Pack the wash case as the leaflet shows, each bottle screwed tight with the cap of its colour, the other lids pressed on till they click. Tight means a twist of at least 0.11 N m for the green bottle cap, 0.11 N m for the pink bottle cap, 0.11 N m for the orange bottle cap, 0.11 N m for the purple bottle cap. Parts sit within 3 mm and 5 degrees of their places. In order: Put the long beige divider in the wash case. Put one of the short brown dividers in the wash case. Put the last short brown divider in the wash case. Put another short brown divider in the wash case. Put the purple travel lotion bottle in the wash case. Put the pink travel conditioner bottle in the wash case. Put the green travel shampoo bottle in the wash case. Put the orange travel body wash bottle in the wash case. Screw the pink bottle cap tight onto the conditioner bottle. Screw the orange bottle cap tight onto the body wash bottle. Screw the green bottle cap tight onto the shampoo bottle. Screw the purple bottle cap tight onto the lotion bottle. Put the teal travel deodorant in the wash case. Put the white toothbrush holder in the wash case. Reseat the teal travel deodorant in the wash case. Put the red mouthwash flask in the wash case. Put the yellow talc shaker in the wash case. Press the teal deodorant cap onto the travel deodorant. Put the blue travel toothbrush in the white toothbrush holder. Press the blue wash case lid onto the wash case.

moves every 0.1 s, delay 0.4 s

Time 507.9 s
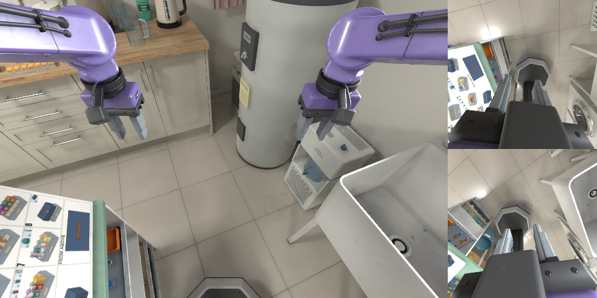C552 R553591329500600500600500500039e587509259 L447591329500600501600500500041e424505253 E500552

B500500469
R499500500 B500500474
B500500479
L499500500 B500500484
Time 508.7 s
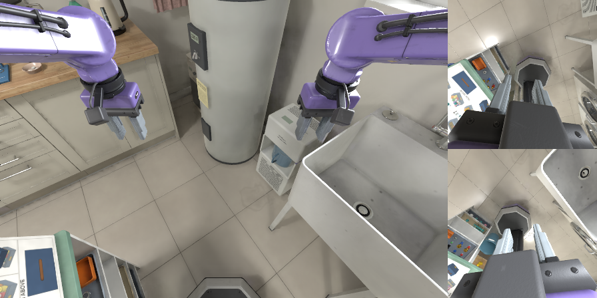C552 R553591329500600500600500500039e588509258 L447591329500600501600500500041e425505254 E500552

B522500525
R498501504 Le495502500 B534501536
R498502506 L498503505 B544502548
B552503556
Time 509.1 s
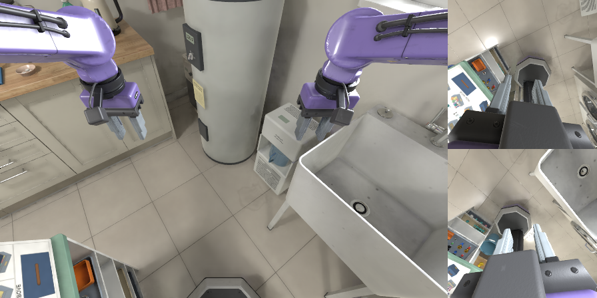C552 R553591329500600500600500500039e588509257 L447591329500600501600500500041e425505255 E500552

B559503562
L498500500 B564504566
B567504571
R498500501 B568505572
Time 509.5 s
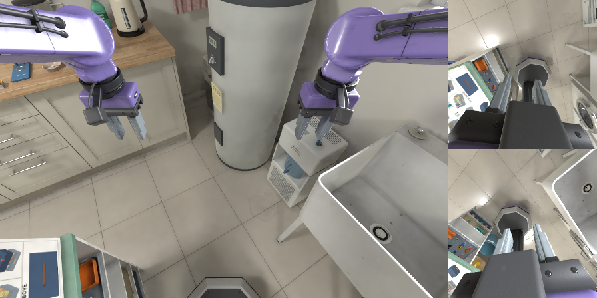C552 R552591329500600500600500500039e588509253 L447591329499600501600501500041e424505253 E500552

B567505571
B564504567
B559504560
B553503554
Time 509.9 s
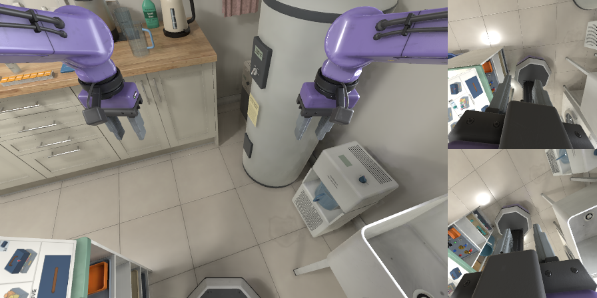C552 R552591329500600500600500500039e588509252 L446591329500600501600500500041e424505253 E500552

R501499497 B544502546
B534502535
B524501525
R501498496 L501498497 B513501512
